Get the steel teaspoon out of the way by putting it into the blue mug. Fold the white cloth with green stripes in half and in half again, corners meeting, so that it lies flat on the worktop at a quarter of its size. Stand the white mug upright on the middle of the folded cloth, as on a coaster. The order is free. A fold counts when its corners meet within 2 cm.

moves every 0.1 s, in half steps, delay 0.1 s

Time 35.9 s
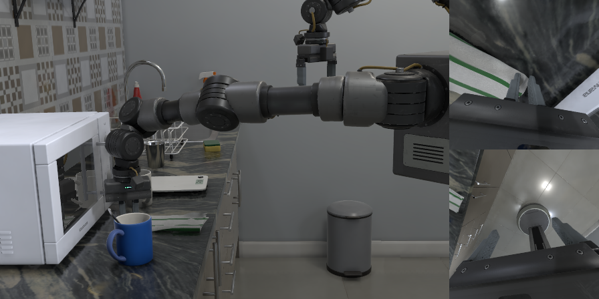C511 R563540636500600500576500565110e634456633 L438617581499600500403500476017e498536561

hold
hold
L502504500500500500500
L502504500500500500496
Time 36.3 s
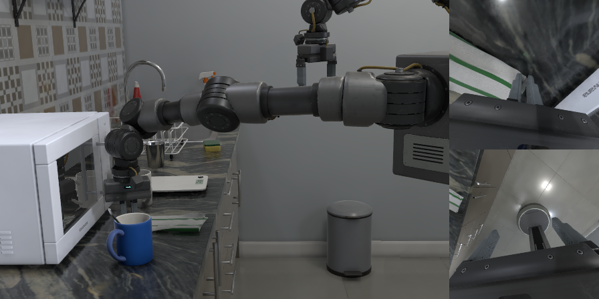C511 R563540636500600500576500565110e634456633 L438617581500600500403500476011e498537563

hold
L500504498500500500503
L500504498500500500495
hold
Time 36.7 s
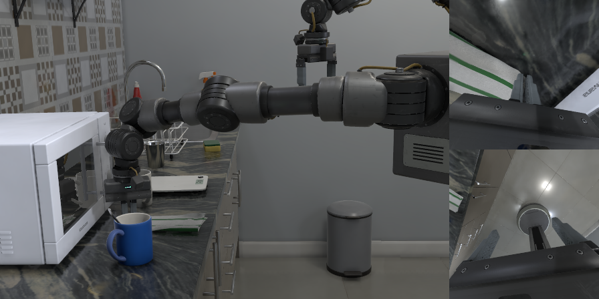C511 R563540636500600500576500565110e634456633 L438617581500600500403500476007e498537562

hold
hold
hold
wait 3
L513490505500508502500e488468461
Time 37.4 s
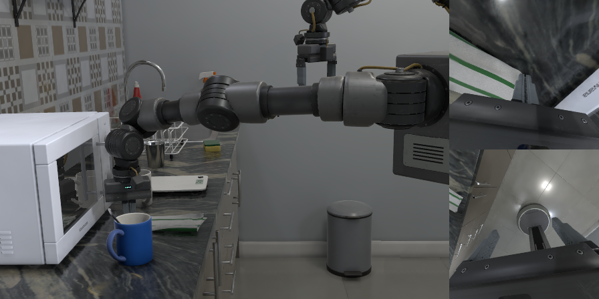C511 R563540636500600500576500565110e634456633 L438617581500600500403500476002e498537562

L528472514501518504500e480440426
L543456526503532507500e475424402
L555450531504538509500
L564456535503544513500
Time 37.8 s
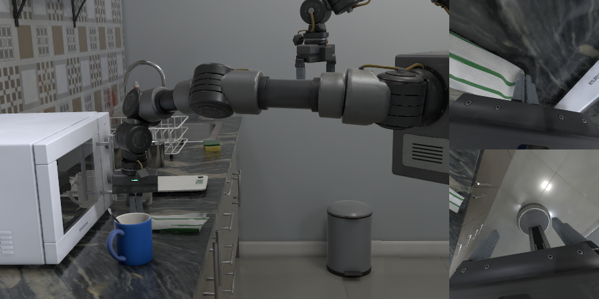C511 R563540636500600500576500565110e634456633 L443612584496600501401496489002e495528551

L568466536503548513500
L568480534503552513500
L567492529504550511500
L569500523503550513500
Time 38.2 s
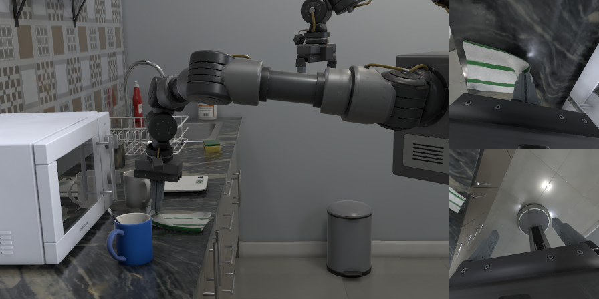C511 R563540636500600500576500565110e634456633 L455606591488599506403487520002e493520537

L566504515503550513500
L564508496503550513500
L561510477504548511500
L548516451502540511500
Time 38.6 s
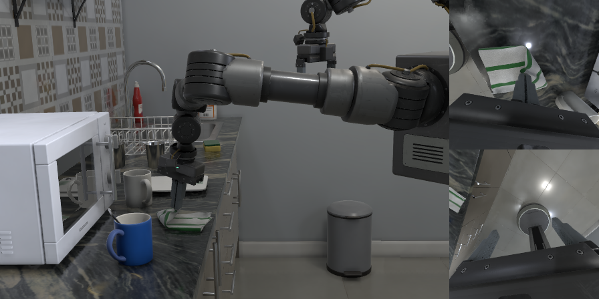C511 R563540636500600500576500565110e634456633 L468607592482598512416478549002e493520529

L532518438503530507500
L516520436501518504500
L503516448
L499510469
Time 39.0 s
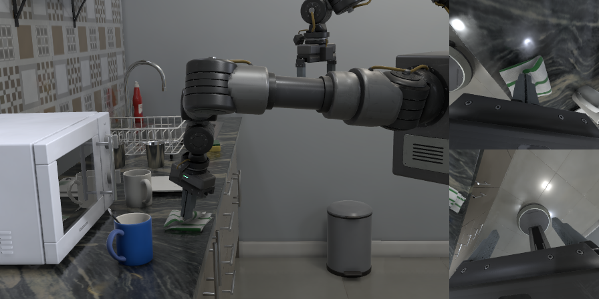C511 R563540636500600500576500565110e634456633 L473610581480596517427474563002e494522514

hold
hold
hold
hold
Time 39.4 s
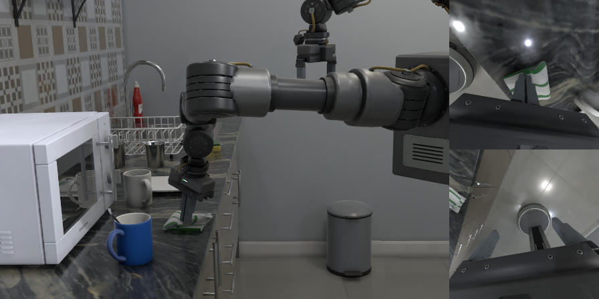C511 R563540636500600500576500565110e634456633 L473611579480597517427474563002e494524510

L503506503
L507514504
L509518504
L507516504500500500524
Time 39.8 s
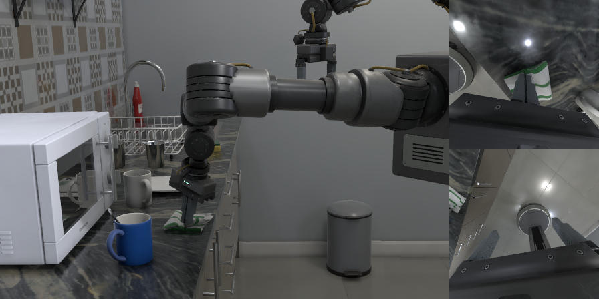C511 R563540636500600500576500565110e634456633 L474613579480597517427474563002e494524511

hold
hold
hold
hold
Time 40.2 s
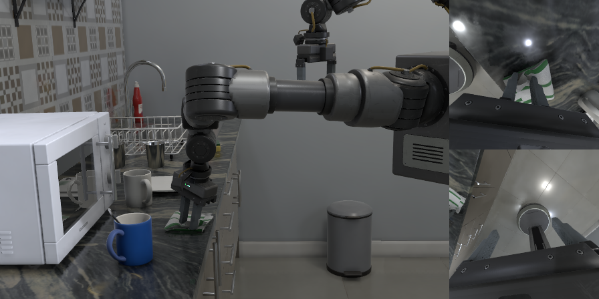C511 R563540636500600500576500565110e634456633 L474614579480597517427474563026e494525511

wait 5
L502500500490500488506
L503500503480500477500
L501498506474500470500
L498498508474500472500
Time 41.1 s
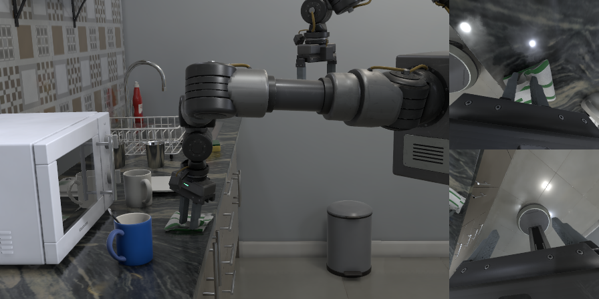C511 R563540635500600500576500565110e634456633 L474614579487598512425482564026e493524516

L497502505477500474500
L499506504482500482500
L500508500490500490500
L503506497
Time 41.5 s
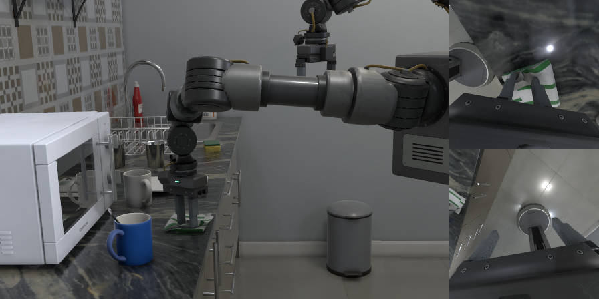C511 R563540636500600500576500565110e634456633 L474615581503600497424505565032e493523530

L508502492
L513498487
L518492484e501492478
L518488482e502486474
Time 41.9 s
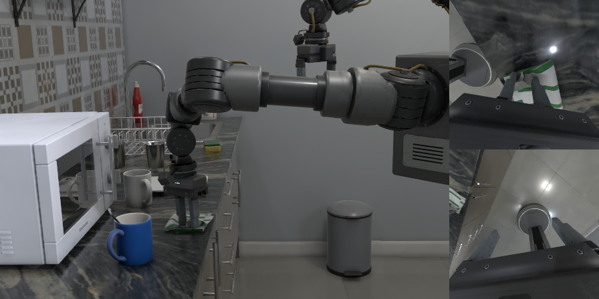C511 R563540636500600500576500565110e634456633 L475615579505600495424507565032e493523531

L520488482
L521490480
L523496479
L521498480
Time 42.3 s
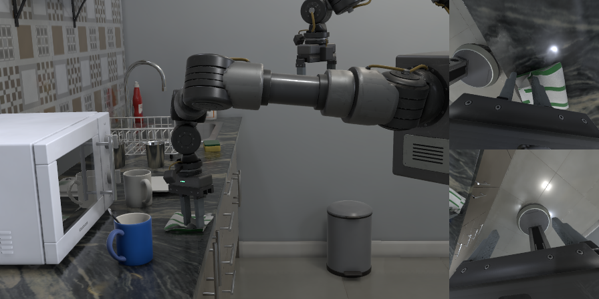C511 R563540636500600500576500565110e634456633 L479614576505600495424507565032e493521526

L515500487
L507500495
hold
hold
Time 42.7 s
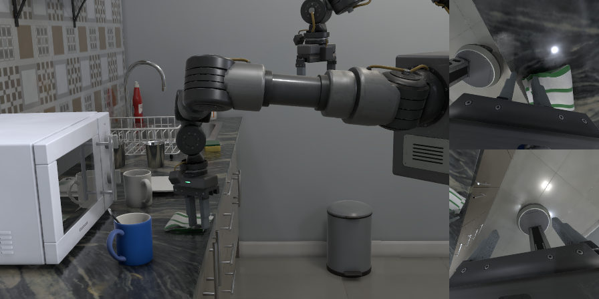C511 R563540636500600500576500565110e634456633 L482613573505600496424507565032e493522522

L507500497
L512502492
L517504489
L516508491
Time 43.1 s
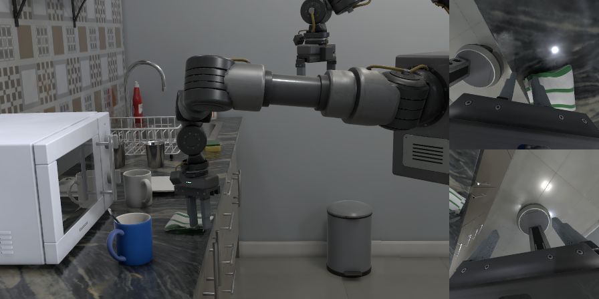C511 R563540636500600500576500565110e634456633 L483614573505600495424507565032e493522522

L511512494
L507514497
L504512499
hold
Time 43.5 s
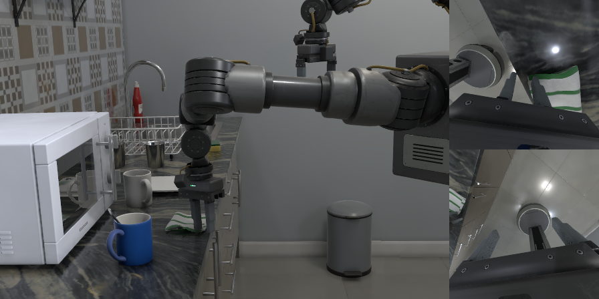C511 R563540636500600500576500565110e634456633 L485616571505600495424507565032e493523520

L502504498
L500500498
L500482498
L500462498
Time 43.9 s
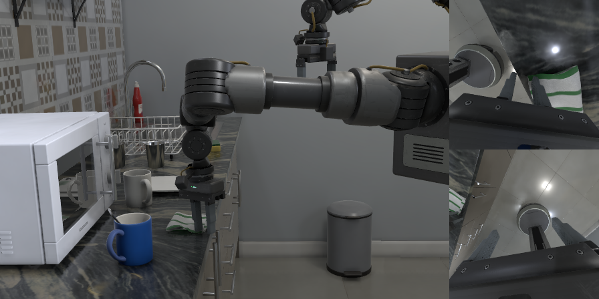C511 R563540636500600500576500565110e634456633 L485616571505600496424506565032e493523520

L502448500
L502452500e505466495
L502468500
hold
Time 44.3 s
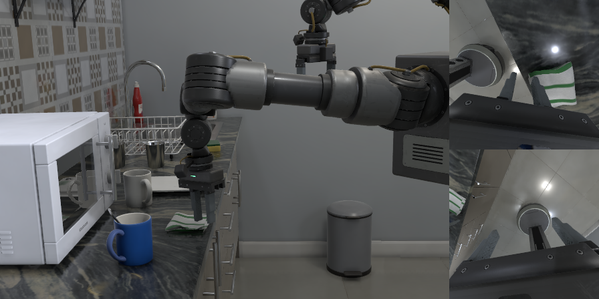C511 R563540636500600500576500565110e634456633 L485608571505600496424507565032e494519518

hold
hold
hold
L488496518499508506500
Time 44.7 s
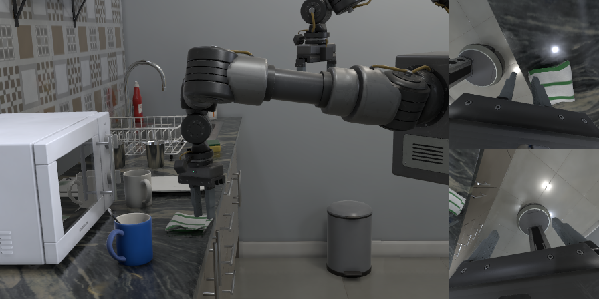C511 R563540636500600500576500565110e634456633 L485607571505600495424507565032e494517519

L473490537497518514500
L455484564495532523500
L441480579493540529508
L432476594493546533500e510470603
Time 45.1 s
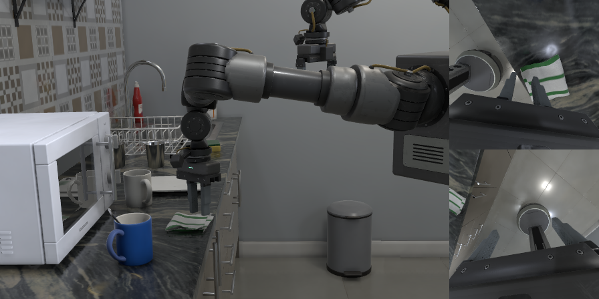C511 R563540636500600500576500565110e634456633 L482606575500600494429504570032e494516526

L429474597492548535517e514472602
L428472601492550537500e519476598
L430472601492550537514e521484591
L430472601492550537500e523488583
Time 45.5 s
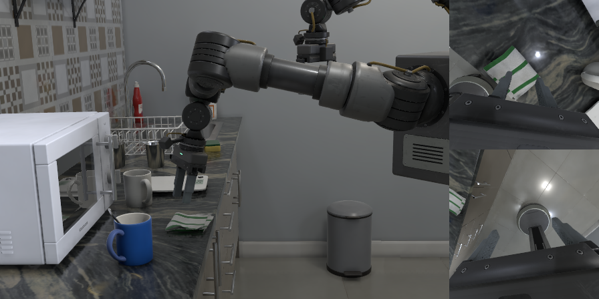C511 R563540636500600500576500565110e634456633 L468601595474596493457495590049e496511545

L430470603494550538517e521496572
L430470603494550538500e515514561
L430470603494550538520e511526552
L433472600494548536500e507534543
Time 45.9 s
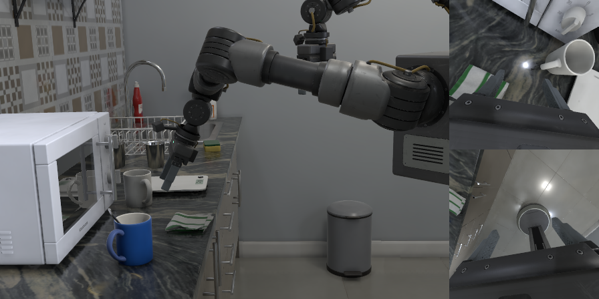C511 R563540636500600500576500565110e634456633 L456596611454589499485493599079e500510559

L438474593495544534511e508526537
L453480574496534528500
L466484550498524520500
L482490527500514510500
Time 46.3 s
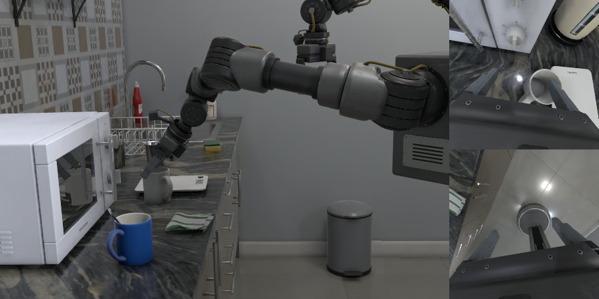C511 R563540636500600500576500565110e634456633 L444591630438577512516498599104e502515567

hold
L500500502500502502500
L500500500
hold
